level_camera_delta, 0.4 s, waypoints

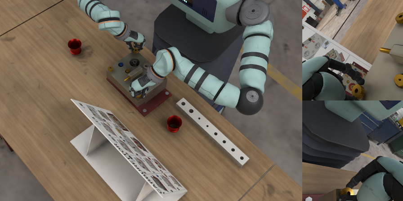R 15 1215 940, 0 100 0, 100 0 5, 6, tips 14 26 104, 14 52 105, 5 37 53. L 29 1219 737, 0 100 0, 91 0 42, 2, tips 1 -29 104, 26 -50 105, 6 -38 58. Base. Camera 2143, 5 86 50, 100 -6 0

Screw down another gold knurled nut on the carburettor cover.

R500501499500500500494t499510497i501492497m500500500 L500500500500500500511t514508500i486492500m500500499 B500500500
